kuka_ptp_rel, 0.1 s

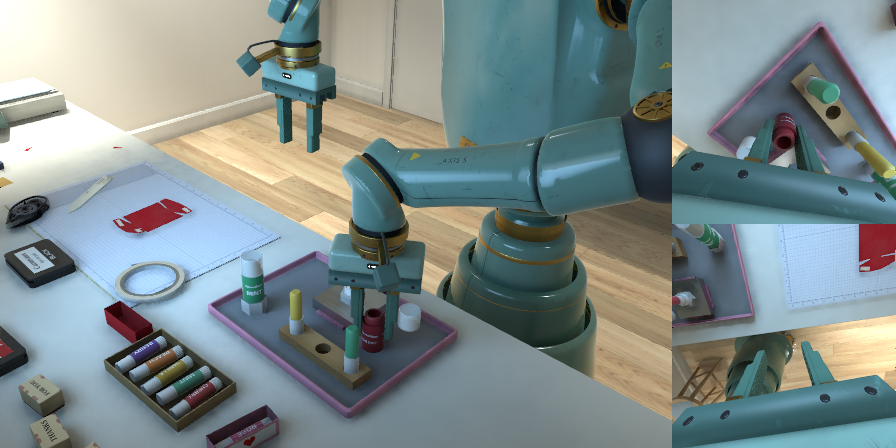R joints 101 29 -102 114 -122 95 -149, 419 -90 912, 1 1 -100, 42 -91 0, 48. L joints 79 47 -99 105 94 -85 142, 445 222 777, 0 0 -100, 82 -57 0, 29. Torso joints 292. Camera 765 790 1297, -37 -79 -50, -91 42 1

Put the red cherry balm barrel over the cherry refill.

L: PTP_REL {A1 0.24, A2 0.11, A3 0.03, A4 0.25, A5 0.26, A6 -0.23, A7 0.14}
L: GRIP(22.8)
